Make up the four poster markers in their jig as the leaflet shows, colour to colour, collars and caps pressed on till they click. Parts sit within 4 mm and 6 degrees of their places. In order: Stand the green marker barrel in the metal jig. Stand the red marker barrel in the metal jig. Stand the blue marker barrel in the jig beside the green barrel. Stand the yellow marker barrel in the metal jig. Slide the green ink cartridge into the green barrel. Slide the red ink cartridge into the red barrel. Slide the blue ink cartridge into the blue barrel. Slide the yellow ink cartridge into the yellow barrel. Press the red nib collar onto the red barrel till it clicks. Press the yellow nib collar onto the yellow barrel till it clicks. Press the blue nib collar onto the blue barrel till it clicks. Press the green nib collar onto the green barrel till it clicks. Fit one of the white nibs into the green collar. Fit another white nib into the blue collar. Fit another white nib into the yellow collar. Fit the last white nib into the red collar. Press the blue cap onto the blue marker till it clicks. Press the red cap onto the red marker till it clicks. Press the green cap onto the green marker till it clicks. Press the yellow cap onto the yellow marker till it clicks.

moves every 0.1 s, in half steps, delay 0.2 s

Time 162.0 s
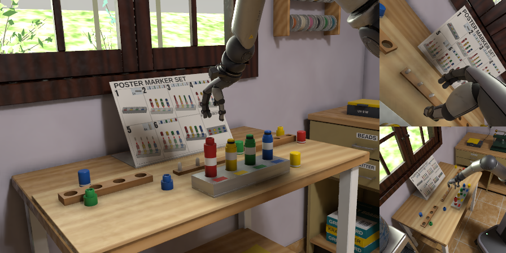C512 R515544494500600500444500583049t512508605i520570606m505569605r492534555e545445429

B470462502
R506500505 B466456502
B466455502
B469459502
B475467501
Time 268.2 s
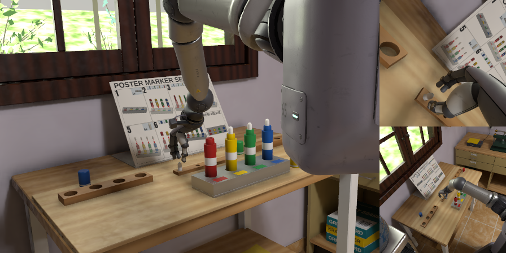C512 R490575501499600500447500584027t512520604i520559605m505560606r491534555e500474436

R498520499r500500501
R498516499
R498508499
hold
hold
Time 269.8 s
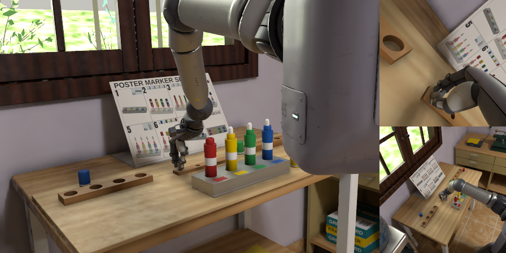C512 R490580501499600500447500585006t513527605i520546605m506546606r491534555e500478437

Rt501513496i499498498m499497497r500500497
Rt501511497
Ri499496498m500496498
Rt500508498m500495498r500500498
Ri499495499r500500498
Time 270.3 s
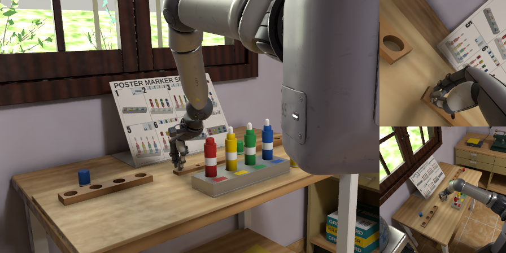C512 R490580501499600500447500584005t513529604i520547605m505546605r491534553e500478437

R501494498r500500498
R499488497
R499478497r500500498
R499466497
R499452497
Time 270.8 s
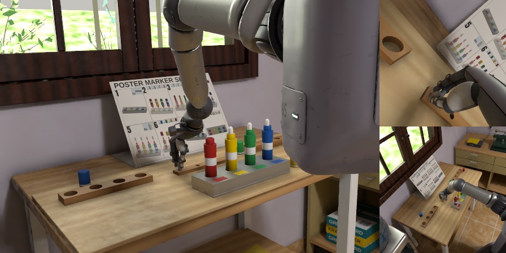C512 R490579501499600500446500584005t513529604i519546605m505546605r491534551e500478437

R499438497m500496498r500501498
R499426497
R500414500
R502404496500498500500
R508400489t499509497r500501499
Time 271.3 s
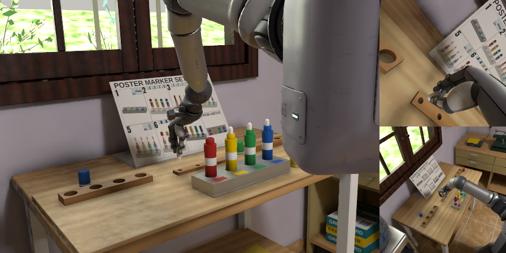C512 R489569501499600500446499584005t513529604i519546605m505546605r491535548e500470434

R518404474500496500500
R529412454500496500500
R540430437500494500500
R547452423
R550470418500496500500
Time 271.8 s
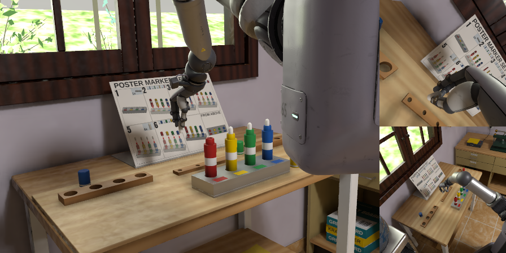C512 R493547497499600500444499583004t512529604i519546605m505546605r491536547e501455426

R549482419498496499500
R544490424498496499500
R541494431498496499500
R536496440500496500500
R534496448
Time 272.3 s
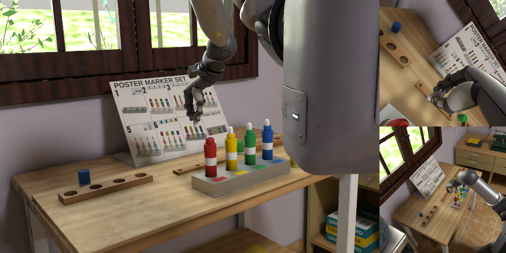C512 R503542480499600500442499581004t512529604i519546605m505546605r491536547e502445416

R528500456
R521506464
R514512473
R508516484e502504510
R504514493
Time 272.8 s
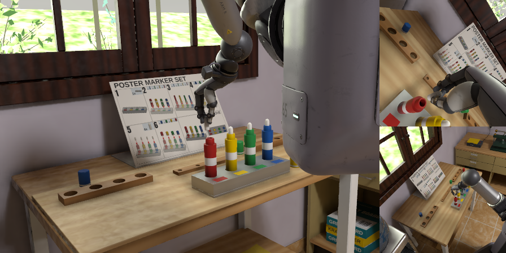C512 R509542471499600500441499581004t512529604i519546605m505546605r491536547e502442412

R502508496
hold
hold
hold
R501502498502500505500
R503504499503500511500
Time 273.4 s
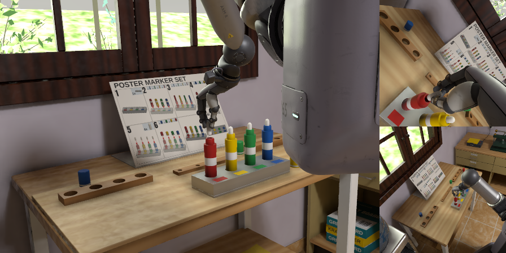C512 R510544469499600500441499581004t512529604i519546605m505546605r491536547e502443413

R504506500
R504506502
R502506501
R501504498502500501500
R499502497
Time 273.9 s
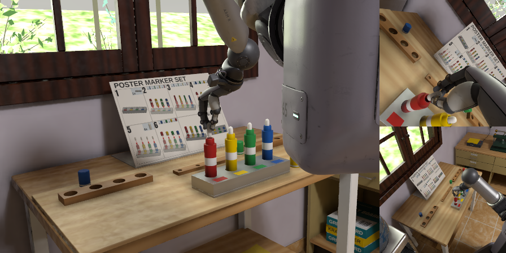C512 R511545470494600501441495581004t512529604i519546605m505546605r491536547e503444416

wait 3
R501500498
hold
R501502498
R501502498
R501504498
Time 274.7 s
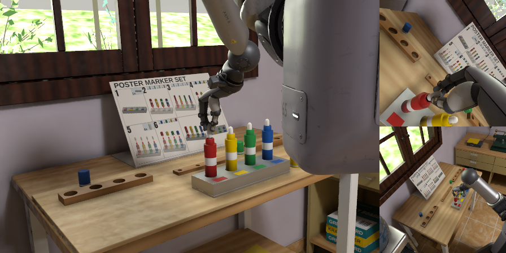C512 R511546470494600502441495580004t512529604i519546605m505546605r491536547e503445417

R500504500
R500504500
hold
R501502498t501508498i499495498
R501502498
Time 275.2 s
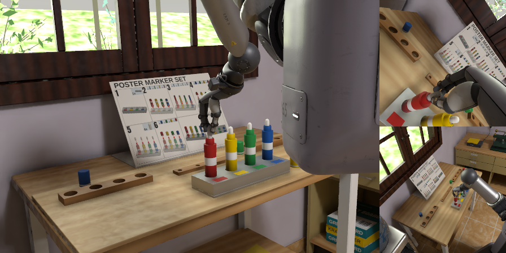C512 R511547470494600502441495580004t512529604i519546605m505546605r491536547e503445418

R501504498
hold
R499504497
R501504498
R501504498
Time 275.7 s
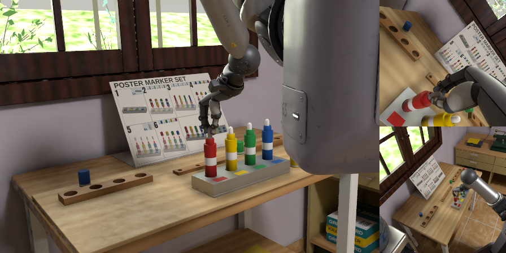C512 R511548470494600502441495580005t513529604i519546605m505546605r491536547e503446418

R501504498
R499504497
hold
R499502497
R501502498
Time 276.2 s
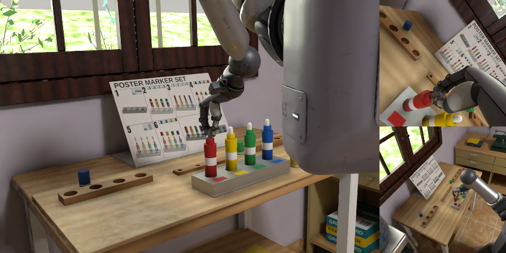C512 R511549470494600502441495581005t513529604i519546605m505546605r491536547e502447419

R501504498
hold
R499504497
R499504497
R499504497
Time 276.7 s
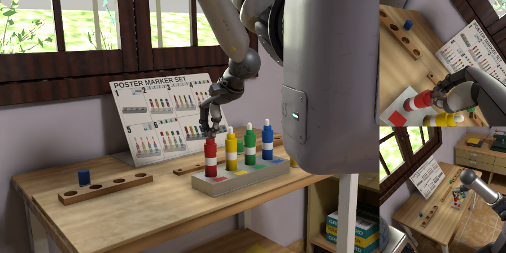C512 R511550470494600502441495581005t513529604i519546605m505546605r491536547e502447420

R501498498
hold
hold
hold
hold
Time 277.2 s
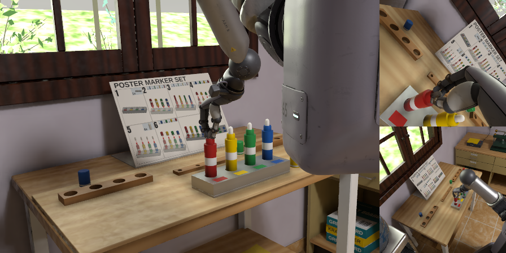C512 R511551470494600502441495580004t513529604i519546605m505546605r491536547e502448420

hold
Rt500507498i500496499m500497499
Rt500503499i500499499m500499499
Rt500499500i500501500m500501500
Rt500498500i500502500m500502500
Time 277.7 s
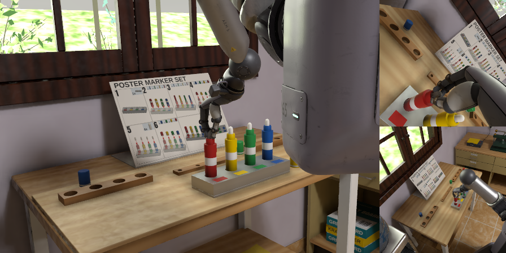C512 R511551470494600502441495580005t513529604i520546605m505546605r491536547e502448420

Rt500497500i500503500m500503500
Rt500496500i500504500m500504500
Rt500490500i499511500m500512500r500499503
Rt500493500i500510500r500499504
Rr500500506
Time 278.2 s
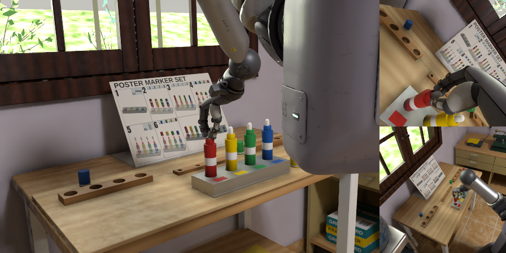C512 R511551470494600502441495580011t513525604i520549605m505549605r491536547e502448420

Rt500499500r500499505
Rr500499504
Rr500499503
hold
hold
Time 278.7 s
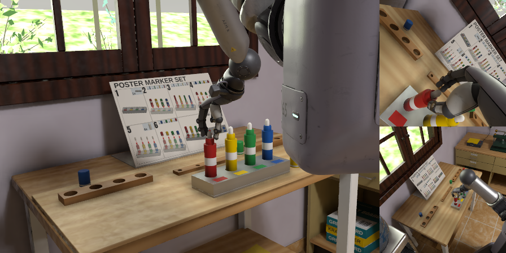C512 R511551470494600502441495580028t512519605i520559605m506560605r492534554e502448420

R499486497
R495470497
R485454499
R470450502t500496500i500504500m500504500
R443462509500498500500t500491500i500509500m500509500
R419480516499496497500t500492500
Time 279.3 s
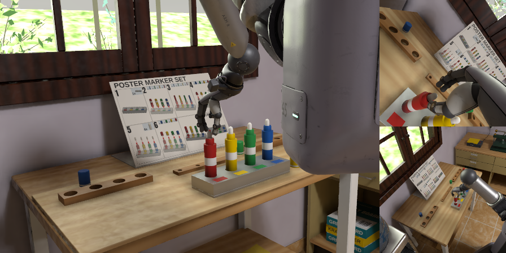C512 R510547470494600502441495580028t512519605i520559605m506560605r491534555e502445417

R402494519499494497500
R393500519499492497500
R388500516500492500500e484508492
R386498515501492498500
R391498515501492498500
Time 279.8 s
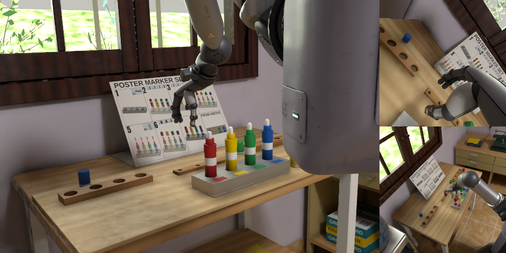C512 R494542473495600501438496579045t512511605i520568605m506569605r491534555e499443410

R392500516501492498500
R395500515500492500500
R397500516500492500500
R397498516500492500500
R395498515501492498500
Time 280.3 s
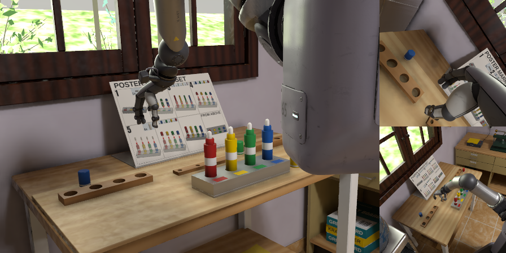C512 R472543476497600501434497575045t512510605i520568605m506569605r491534555e496446410

R392500516501492498500
R391502515501492498500
R391510515500492500500
R397522516498492499500
R409540514498492499500
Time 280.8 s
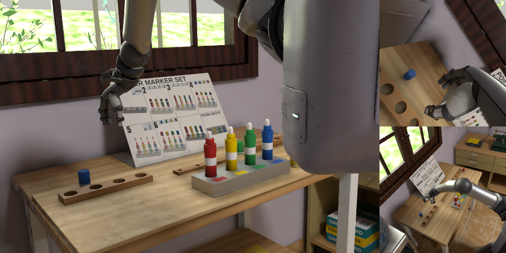C512 R447543480498600501429498570045t512510605i520568605m506569605r491534555e489454412

R424556512
R443570509500496500500
R462580507
R482582504e494578520
R495578502e498568517
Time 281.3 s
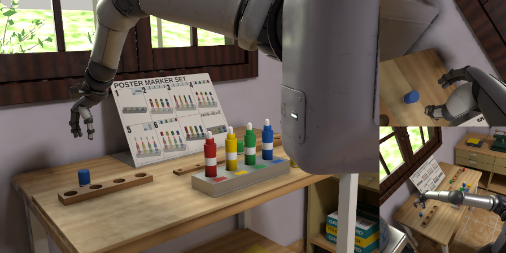C512 R429551483500600499426500567045t512510605i520568605m506569605r491534555e480475413

R497564501
R500552500
R502538501
R502526501
R502514501
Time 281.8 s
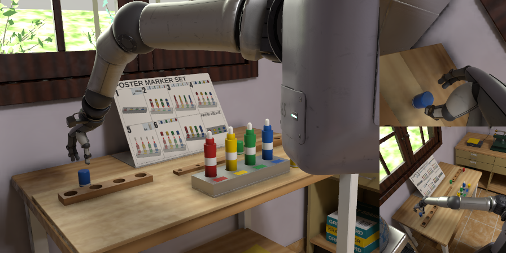C512 R425569484500600500425500566045t512510605i520568605m506569605r491534555e479489416

hold
hold
hold
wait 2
R504498497
hold
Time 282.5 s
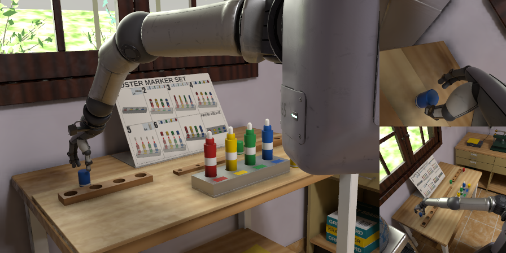C512 R425573485500600500425500566045t512510605i520568605m506569605r491534555e480492417

R504496497
hold
hold
hold
R504508497t500501500i500499500m500499500
R505518498
